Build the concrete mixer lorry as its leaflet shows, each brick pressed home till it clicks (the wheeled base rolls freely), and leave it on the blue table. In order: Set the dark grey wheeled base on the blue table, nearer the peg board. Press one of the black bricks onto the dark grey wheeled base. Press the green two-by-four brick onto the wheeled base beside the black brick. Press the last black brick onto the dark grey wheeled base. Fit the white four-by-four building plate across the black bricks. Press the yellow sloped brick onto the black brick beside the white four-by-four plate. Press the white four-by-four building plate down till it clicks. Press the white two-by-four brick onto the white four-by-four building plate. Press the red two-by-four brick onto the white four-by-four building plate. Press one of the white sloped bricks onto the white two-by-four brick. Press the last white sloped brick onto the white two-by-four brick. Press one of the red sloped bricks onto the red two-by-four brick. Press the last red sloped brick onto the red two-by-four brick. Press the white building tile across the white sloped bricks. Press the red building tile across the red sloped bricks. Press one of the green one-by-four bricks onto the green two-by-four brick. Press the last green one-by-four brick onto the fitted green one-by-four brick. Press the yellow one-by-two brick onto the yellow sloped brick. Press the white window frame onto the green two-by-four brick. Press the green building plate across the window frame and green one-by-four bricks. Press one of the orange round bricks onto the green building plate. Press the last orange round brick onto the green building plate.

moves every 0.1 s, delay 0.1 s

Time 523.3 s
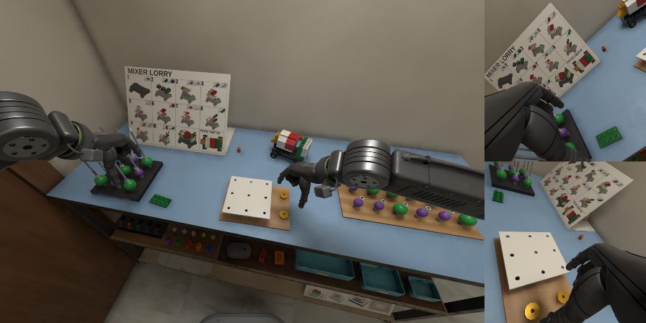C546 R533600322483598491449500586050t513496605i513582605m505537562r492534555l482533550e623560270 L434579326500600499483500402053t512505604i512416605m505464562r492466556l482467550e376549256 E500546

B509516548
B506511534
B503506518
B502503511
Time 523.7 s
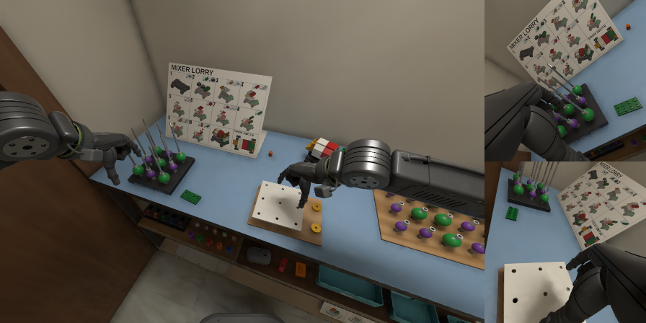C546 R533600322484598490449500586050t513496605i513582605m505537562r492534555l482533550e621560273 L434580326501600499483500402053t512505604i512416605m505464562r492466556l482467550e375549253 E500546

B505503517
B510507533
B515511548
B519514560
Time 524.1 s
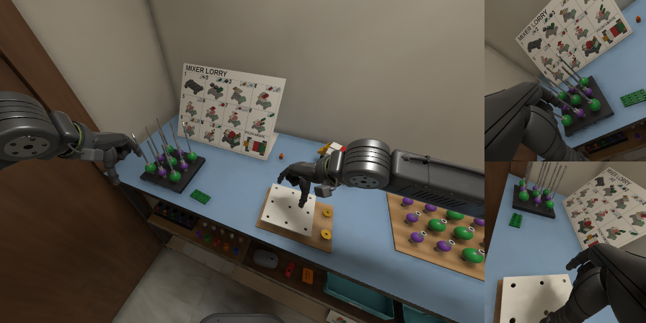C546 R532600323483598491449499586050t513496605i513582605m505537562r492534555l482533550e621560272 L433579326500600500483500402053t512505604i512416605m505464562r492466556l482467550e374549256 E500546

B521515569
B522516573
R501499498500500500500 B521516572
B520515567
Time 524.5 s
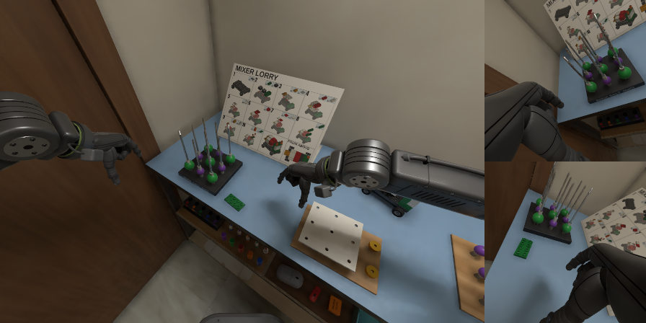C546 R533600322483598490449500586050t513496605i513582605m505537562r492534555l482533550e620560274 L434579326500600499483499402053t512505604i512416605m505464562r492466556l482467550e374549253 E500546

B517513558
B514511546
R501499498 B509507531
B504503515
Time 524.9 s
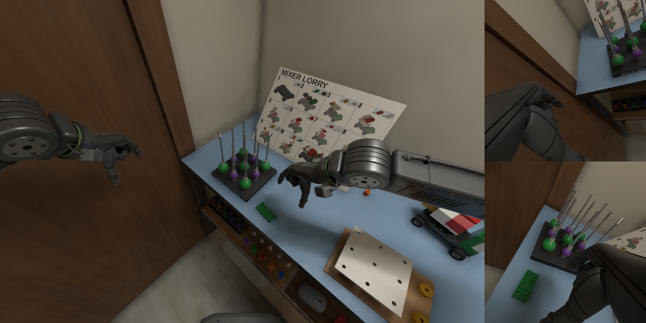C546 R533600322483598490449500586050t513496605i513582605m505537562r492534555l482533550e622560271 L434579326500600499483500402053t512505604i512416605m505464562r492466556l482467550e375549254 E500546

hold
hold
hold
hold
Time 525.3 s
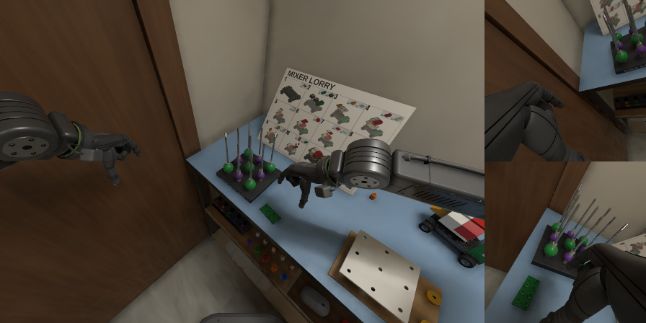C546 R533600322483598490449500586050t513496605i513582605m505537562r492534555l482533550e620560274 L434579326500600500483500402053t512505604i512416605m505464562r492466556l482467550e373549254 E500546

hold
hold
hold
R492514498499497501500
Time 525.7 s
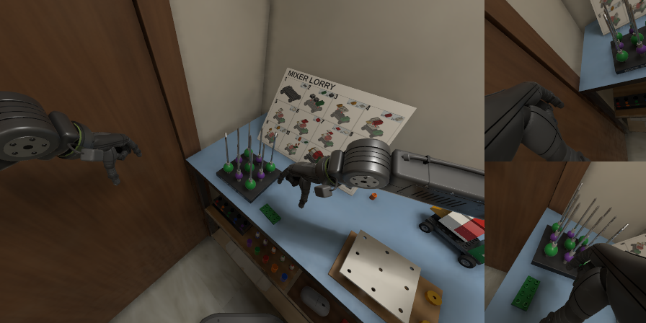C546 R533600322483598490449500586050t513496605i513582605m505537562r492534555l482533550e621560274 L434579326500600499483500402053t512505604i512416605m505464562r492466556l482467550e374549253 E500546

R483528499498495503500
R477538499498493504500
R477539498498493504500
R479534498499494503500
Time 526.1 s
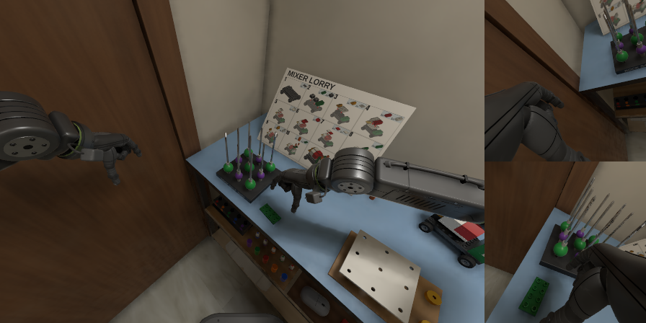C546 R528608322481597487445500583050t513496605i513582605m505537562r492534555l482533550e618564276 L434579326500600499483500402053t512505604i512416605m505464562r492466556l482467550e374549253 E500546

R483528497499495503500
R489518498499497502500
hold
hold
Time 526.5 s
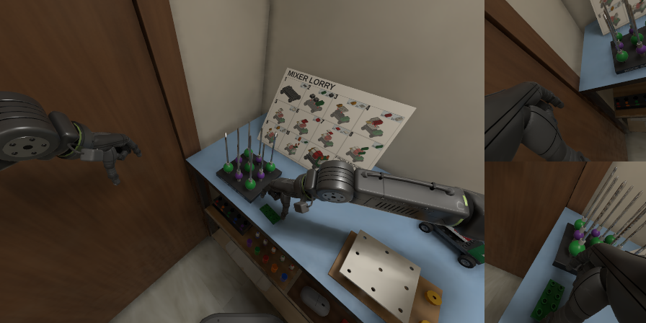C546 R523616322479597485440500580050t513496605i513582605m505537562r492534555l482533550e615569279 L434579326500600500483500402053t512505604i512416605m505464562r492466556l482467550e374549253 E500546

hold
hold
R500508500500499500500
R500516500
R500523500
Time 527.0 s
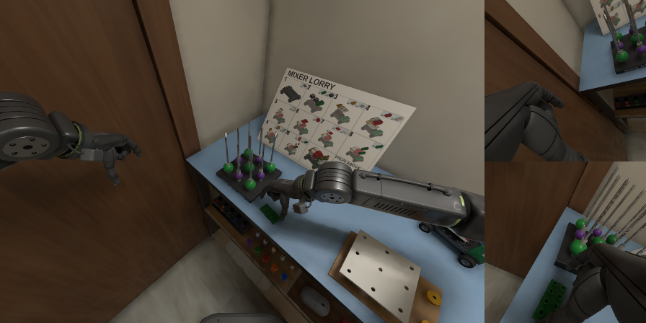C546 R522617322479597485440500580050t513496605i513582605m505537562r492534555l482533550e615570280 L434579326500600500483500402053t512505604i512416605m505464562r492466556l482467550e374549253 E500546

R501525499
R501521499
R501516499
hold
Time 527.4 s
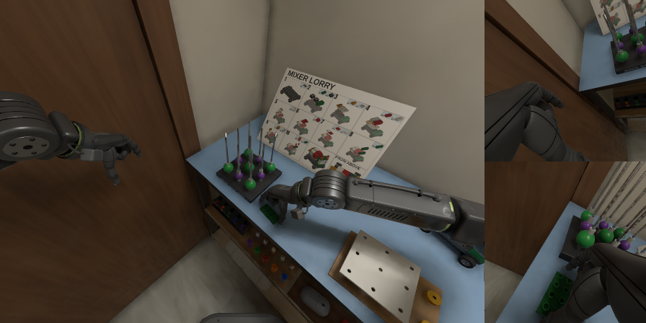C546 R522625322479597484440500580050t513496605i513582605m505537562r492534555l482533550e614573279 L434579326500600499483500402053t512505604i512416605m505464562r492466556l482467550e374549253 E500546

hold
hold
hold
R500503499t500503498i500495495
R500504499t500505496
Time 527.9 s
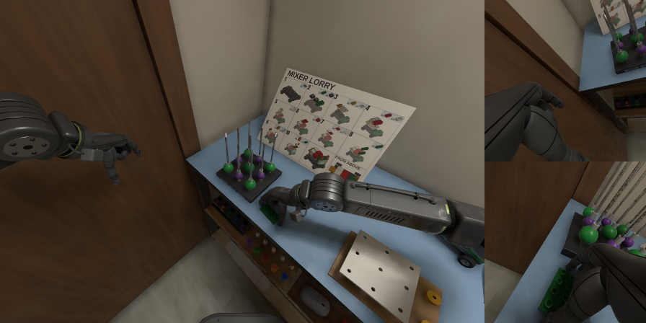C546 R522627322479597484440500580051t513496605i513582605m505537562r492534555l482533550e614574279 L434579326500600500483500402053t512505604i512416605m505464562r492466556l482467550e374549254 E500546

R500505499t500506494i500495494
R500505499t500508495i500496494
Rt499508494i500496494
R500503499t499507493i500496494
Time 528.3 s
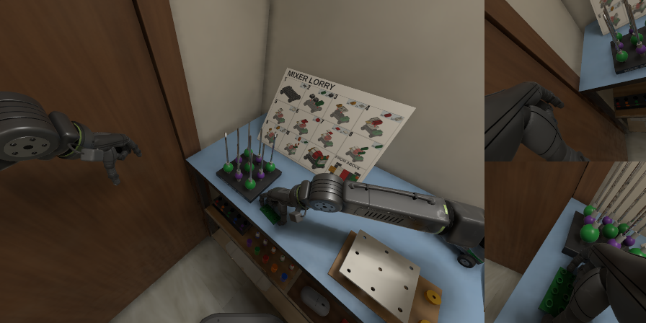C546 R522628322480597484440501580043t514500599i513575599m505537562r492534555l482533550e613575280 L434579326500600500483500402053t512505604i512416605m505464562r492466556l482467550e374549254 E500546

Rt499504499i500498501
Rt499505502i500494503m500500498r500500498l500500499
Rm500500497l501500498
Rt500506500i501491499r500500497
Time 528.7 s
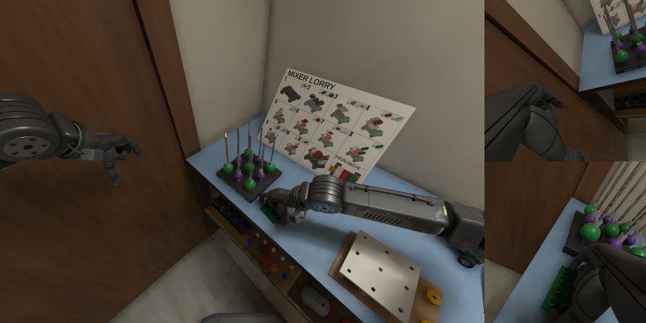C546 R522628322479597484440500580039t514504595i512575595m505537562r492534555l482533550e614575279 L434579326500600499483500402053t512505604i512416605m505464562r492466556l482467550e374549253 E500546

Rm500500497l501500498
R501502499i501493498m500500497r500500498l500500498
hold
Rm500500497r500500498l500500498
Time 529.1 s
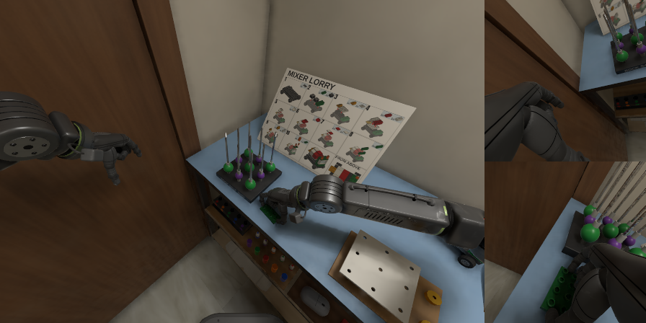C546 R522628322479597485440500580038t514505596i513573596m505537558r492534552l482533547e614575279 L434579326500600499483500402053t512505604i512416605m505464562r492466556l482467550e374549254 E500546

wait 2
R501497499
R501490499r500501499l500501499
R501471499500504500500e502486503
R500451499500508500500t499506500
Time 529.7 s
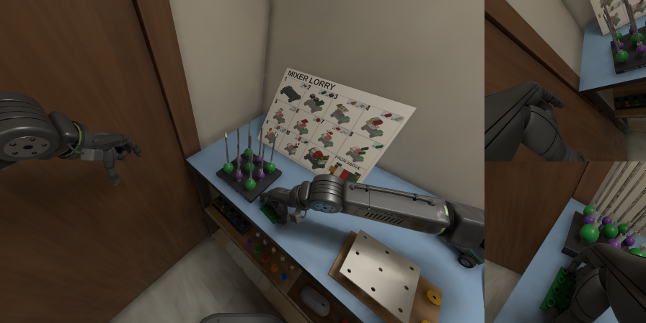C546 R523627322479597484440500580036t514506596i513572596m505537555r492534550l482533545e614575279 L434579326500600499483500402053t512505604i512416605m505464562r492466556l482467550e374549254 E500546

R501435499500513500500
R502429501500517500500t500507499i500495499m500501498r500501498l500501499
R510434512500519500500
R520444526500520500500
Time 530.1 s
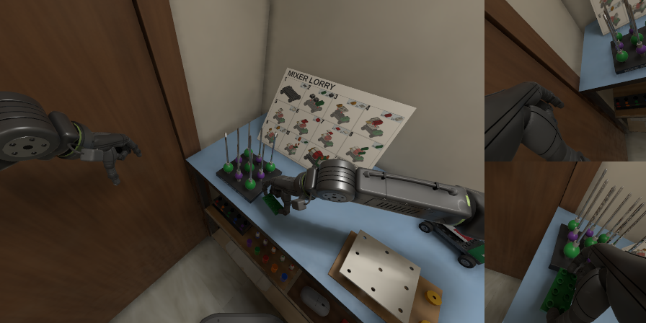C546 R523611322478597487449500586036t513506596i513572596m505537555r492534549l482534545e615568280 L434579326500600500483500402053t512505604i512416605m505464562r492466556l482467550e374549253 E500546

R530460541500520500500
R537474551500521500500t500506500i501493500r499501499l500500499
R542485556500521500500e502489500
R545492556501521500500
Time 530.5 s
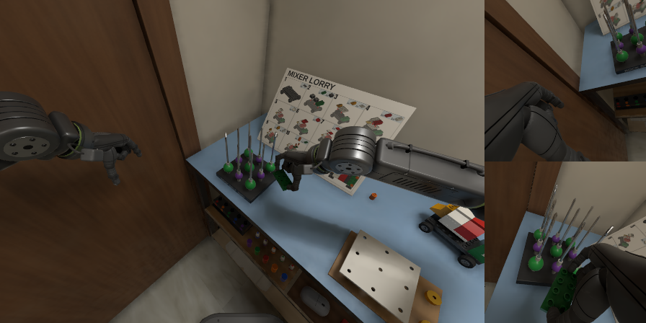C546 R530596333475597492469500595036t513506596i513572596m505538553r492535548l482535544e616562281 L434579326500600500483500402053t512505604i512416605m505464562r492466556l482467550e374549253 E500546

R551497551501521500500
R557498542501521500500
R565500525501521499500
R570500507501521499500
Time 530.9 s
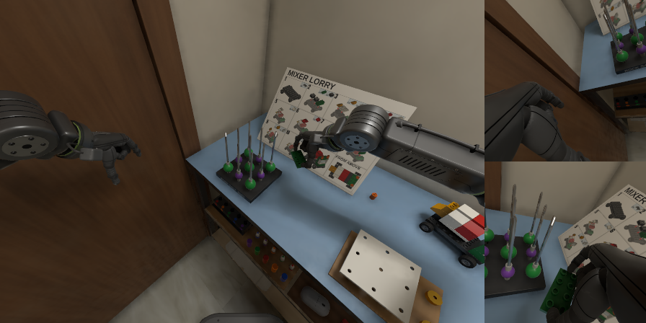C546 R545594349474596497491500600036t513506596i513572596m505538553r491536547l481535543e617560279 L434579326500600499483500402053t512505604i512416605m505464562r492466556l482467550e374549253 E500546

R570500487501521499500
R568500473500521500500
R565500463500521500500
R563500459500521500500
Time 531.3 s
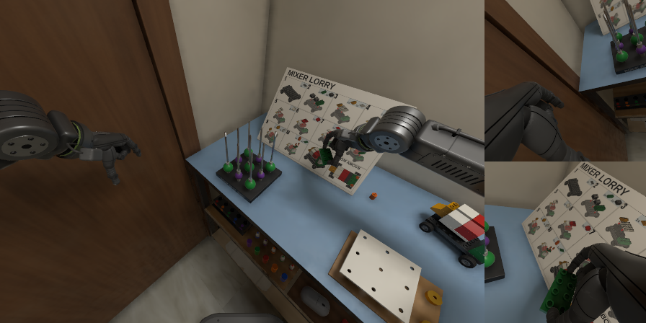C546 R563594351474597503510500599036t513506596i513572596m505538553r491536547l481535543e624558267 L434579326500600499483500402053t512505604i512416605m505464562r492466556l482467550e374549253 E500546

R562500457500521499500
R561500456499521499500
R561499455499520500500
R561500455499520500500
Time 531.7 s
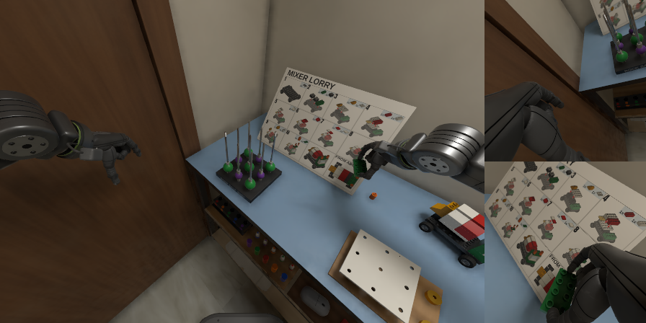C546 R585594337476596510535499594036t513506596i513572596m505538553r491536547l481535543e630553247 L434579326500600499483500402053t512505604i512416605m505464562r492466556l482467550e374549254 E500546

R561499455499521500500
R561500456499521500500e494482442
R561500456500521500500t502506500i500494499e491486443
R561500456500521500500
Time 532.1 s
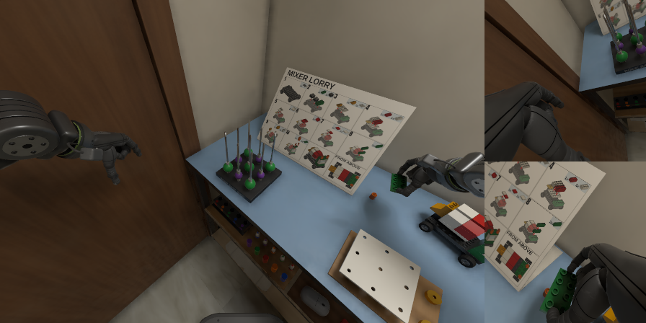C546 R602594326478596514553500585036t513506596i513572596m505538553r491536547l481535543e630546228 L434579326500600499483500402053t512505604i512416605m505464562r492466556l482467550e374549254 E500546

R561500456500521500500
R561500456499521500500
R561500456499521500500t499506499
R560501456499521499500
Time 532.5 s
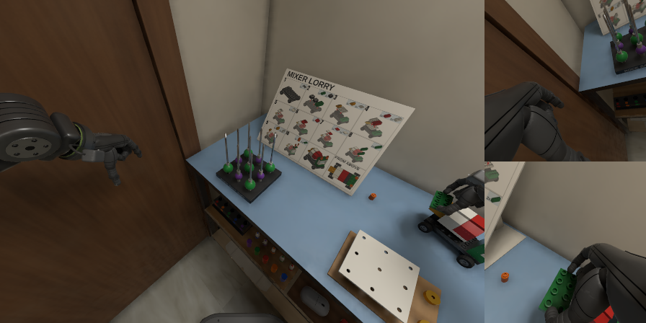C546 R621595313481596519570500571036t515506596i513572596m505538553r491536547l481535543e626544212 L434580326500600499483499402053t512505604i512416605m505464562r492466556l482467550e374549254 E500546

R559503457500520499500
R555507459500519499500
R544513467500517500500
R531518476500514500500e496504493
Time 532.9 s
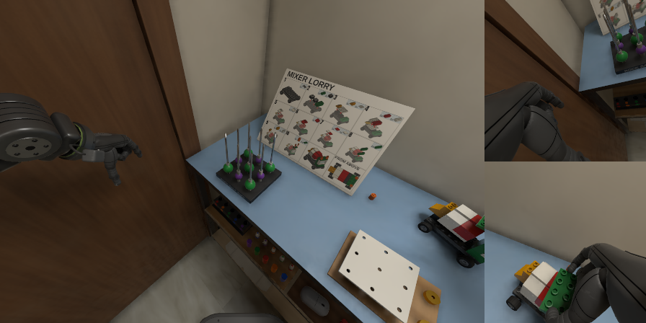C546 R642596298486596523586500552036t514506596i513572596m505538553r491536547l481535543e621540202 L434580326500600499483500402053t512505604i512416605m505464562r492466556l482467550e374549254 E500546

R518516486
hold
hold
R500500499499501499500
